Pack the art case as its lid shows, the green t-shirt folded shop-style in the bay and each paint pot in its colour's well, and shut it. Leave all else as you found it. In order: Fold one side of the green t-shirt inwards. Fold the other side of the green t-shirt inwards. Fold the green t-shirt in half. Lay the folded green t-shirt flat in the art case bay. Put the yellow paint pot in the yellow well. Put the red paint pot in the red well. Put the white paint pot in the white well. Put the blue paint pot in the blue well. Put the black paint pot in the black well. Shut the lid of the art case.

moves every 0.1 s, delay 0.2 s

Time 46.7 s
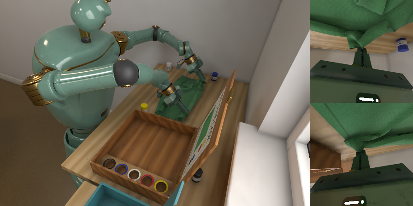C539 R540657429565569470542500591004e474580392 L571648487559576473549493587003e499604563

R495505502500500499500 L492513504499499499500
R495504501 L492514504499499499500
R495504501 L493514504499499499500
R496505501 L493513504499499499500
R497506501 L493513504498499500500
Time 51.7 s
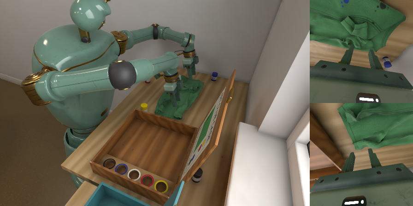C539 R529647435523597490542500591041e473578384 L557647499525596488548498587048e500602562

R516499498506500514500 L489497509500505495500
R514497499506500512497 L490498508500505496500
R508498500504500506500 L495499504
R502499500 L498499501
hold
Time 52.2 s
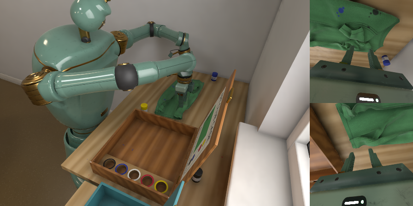C539 R535646434504600499543499591043e475584392 L553646502530595487554495584042e494599568

hold
hold
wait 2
R499500498 L500499498 B500500501
R499500497500501500500 L500499497 B500500503
R499499496 L501500495499501500500 B500500504
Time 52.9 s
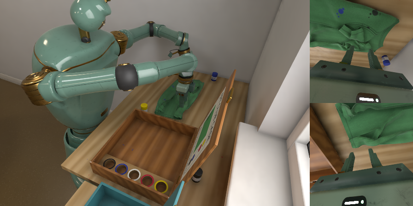C539 R535646434504600499542499591043e475584391 L553646502530595487554495584042e494599567

R498499494500501500500 L501500493499502500500 B500500506
R498499492500502500500 L501499491500502500500 B500500508
R498499491 L502499490500502500500 B500500509
R497500490500502500500 L503500488500502500500 B500500510
R497500488500503500500 L503499486500502500500 B500500512
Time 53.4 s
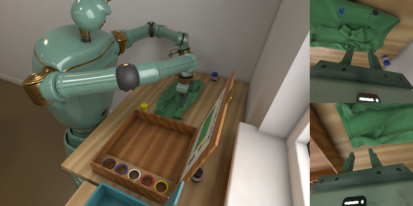C539 R535646434504600499543499590043e477583390 L553646502529595486554496584042e494601568

R497499486500503500500 L503499485500503500500 B500500514
R496499485500503500500 L503499484500503499500 B500500515
R496499484500503500500 L504499482500503499500 B500500516
R496499483500503500500 L504500480500504500500 B500500517
R496499482500504500500 L505500479500504500500 B500500519
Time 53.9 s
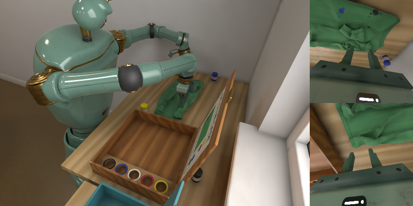C539 R535646433505600499543499590043e480582386 L553646501530594486554495584042e495603568

R495500481499504500500 L505499478500504500500 B500500520
R494500480499504501500 L505499477500504500500e516500486 B500500520
R494499479500505501500 L505499477500504500500 B500500521
R495499478500505500500 L505499476500505500500 B500499522
R495499477500504500500 L505499475500505499500 B500499523
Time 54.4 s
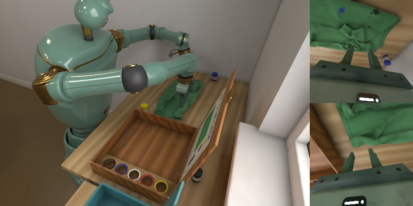C539 R535647433504600498543500590043e484580382 L553646501529595486554495584042e496604567

R494499477500505500500 L505499473500505499500 B500500524
R494499477500505500500 L506500473500505500500 B500500524
R494500477500505500500 L506500474500505500500 B500500524
R494500476500505500500 L506499473500505500500 B500500524
R494499476500505501500 L506499473500505499500 B500500524
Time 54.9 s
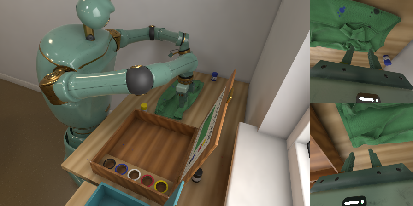C539 R535646433505600499543499590043e488579378 L553646501529595486555495584042e495606567

R494500476500505501500 L506499473499505499500 B500500524
R494500476500505500500 L505499473499505500500 B500500524
R494499477499504500500 L505499473500504500500 B500500524
R494499477499504500500 L505499473500504500500 B500500524
R494499478500505500500 L505499475500505500500 B500499523
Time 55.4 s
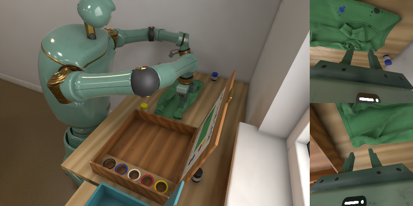C539 R535647432505600499544499590043e492578375 L553646501529595486555496583042e494607565

R494499478500505500500 L505499475500505499500 B500499522
R494500478500505501500 L505499475500505499500 B500500522
R495500479500504501500 L505499477500504500500 B500500521
R495499481500504500500 L505500478500504500500 B500500521
R495499481500504500500 L505499478500504499500 B500500520
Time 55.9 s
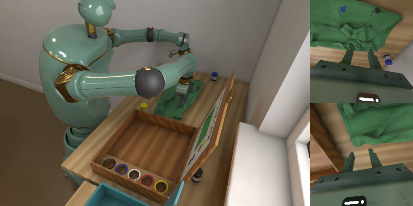C539 R535647432504600499544499590043e496577372 L553646500529595486555495583042e492607563

R495499482500504500500 L504499480499504499500 B500500518
R496499484500503500500 L504499481499503500500 B500500517
R496500485499503500500 L504499482500503500500 B500500516
R496500486499503500500 L503499484500503500500 B500500514
R496499487500503500500 L502499486500503500500 B500500513
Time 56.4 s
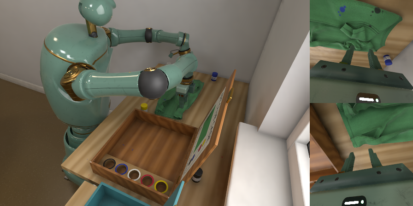C539 R535646432505600498544499590043e498577371 L554646500529595486555496583042e490608561

R497499488 L502499487 B500500512
R498499490500502500500 L502500489500502499500 B500500510
R498499492500502500500 L502500490 B500500509
R498499493500502500500 L501499492500501500500 B500500507
R498500494 L501499494500501500500 B500500506
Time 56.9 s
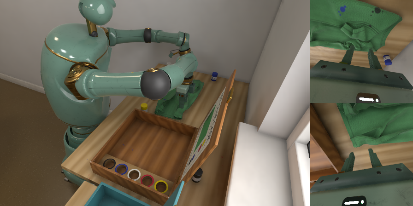C539 R535646432505600499544499590043e500577370 L553646500530594486555495584042e489608560

R498500496 L501499495500501500500 B500500504
B500500502
R500499503 L498499503
L497500505 B500500502
R499499500 L499500500 B500500504
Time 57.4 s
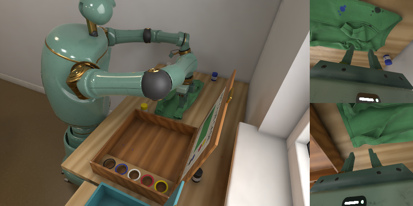C539 R535646432505600499543499590043e501577371 L553646500529595486555495584042e488607560

R498500495 L500499494 B501501506
R497500490500501500500 L501499489500501500500 B501501507
R496499488500502500500 L501500488500502500500 B501501509
R495499486500503500500 L501499485500503500500 B502502512
R495499484500503500500 L501499483500503500500 B502502514
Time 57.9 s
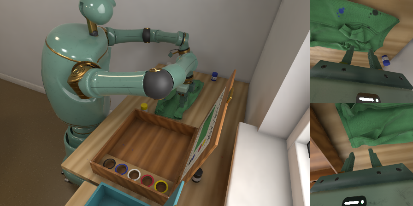C539 R536647433505600499542499591043e502577370 L553646502529595486554496584042e487608561

R494500483500503500500 L502500481500503500500 B502502516
R493499481500504500500 L501499478500503499500 B503502517
R493499479499504500500 L502498476500504499500 B503503518
R493500478499504501500 L502499475500504500500 B503503520
R492499477500504500500 L502499474500504500500 B503503522
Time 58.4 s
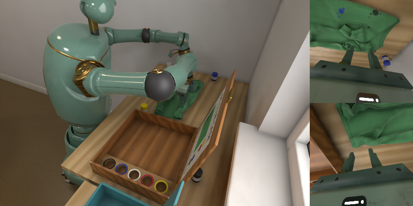C539 R536646433505600499543499590043e503577369 L553646501530595486554495584042e486607560

R492499475500504500500 L502499472500505500500 B503503522
R491500474500505500500 L502499472500505499500 B503503522
R491500474500505500500 L503499471500504499500 B504503524
R491499474499505500500 L503499471500504500500 B504504524
R492499474499505501500 L502499470499505500500 B503504524
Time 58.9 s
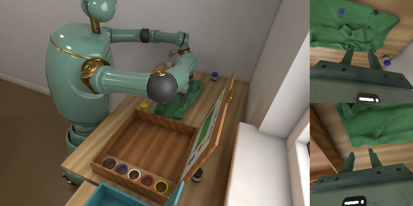C539 R535646433505600499543499590043e505579368 L553646502530595487554495584042e484607558

R491499474500504500500 L501499470499505500500 B503503524
R491500474500504500500 L502499471500505499500 B503503523
R492500474500505500500 L503500472500504499500 B503503522
R492499476499505500500 L502500473500504500500 B504503522
R492499477499504500500 L502499474500504500500 B504503521
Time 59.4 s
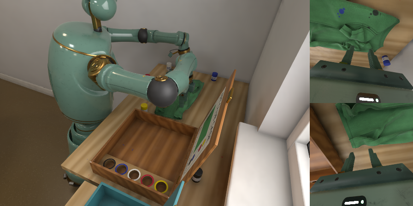C539 R535646433505600499543499590043e505584367 L553646502530595486554495584042e481606555

R493500478500504501500 L502499475500504500500 B503503520
R493500479500504500500 L502499477500504499500 B502503519
R493499481499503500500 L501499479500504499500 B502503517
R494499483499503500500 L501499481500503500500 B503502516
R495500484500503500500 L502499483500502500500 B502502514
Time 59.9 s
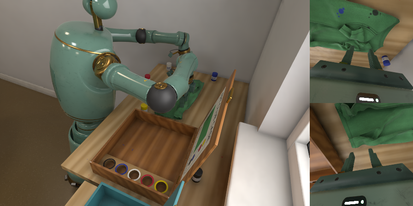C539 R535646434505600499543499590043e504589368 L553646502530595486554495584042e479606552

R496500486 L502499484500502500500 B502502512
R496499489500502500500 L500499487500502499500 B502501510
R497499491 L501499490500502499500 B501501508
R498500493499501500500 L501500493 B500501506
R498499496 L499499495500501500500 B501501504
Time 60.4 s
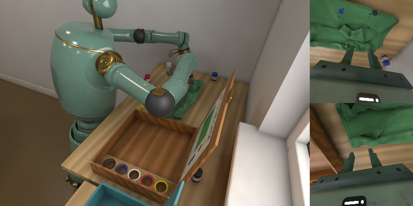C539 R536646434504600499542499591043e503594368 L553646502530595487554495584042e477605550

hold
R500500500
L500499500
hold
hold
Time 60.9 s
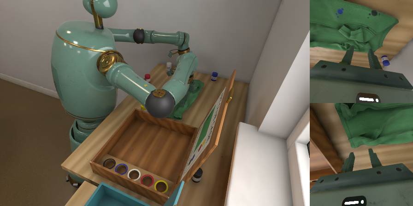C539 R536646434505600498542500591043e504595369 L553646502530595486554495584042e477605549

hold
R509500518500503500503 L498499508499500500500
R519500536500506501500 L497500516499500500503
R524501545500506501496 L498502521498500500500
R524501545500506501495 L498501518498501500495
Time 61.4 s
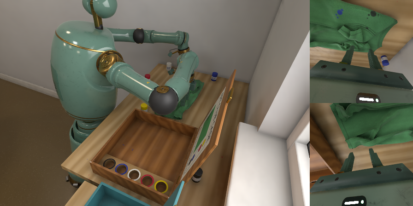C539 R541647444503600497547501588044e511589376 L552646507530594485554496584045e476605553

R522499543500507501500 L497500515498501500500
R521499542501507501500 L497501515
R521500542501507500500 L497502515498500500500
R521500543501507500500 L497502514498500500500
R521501544500507501503 L497502513498500500500
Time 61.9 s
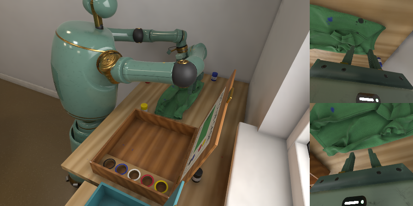C539 R553647467501600496558502582041e527582400 L551647516530594482555499584040e473608561

R521501545500506501500 L497502512498500500503
R522501545501506500496 L498503511
R522501544501507500494 L498504510499501499495
R522501544500507500500 L499504508498501499500
R521502543500506500500 L499505507498500500500
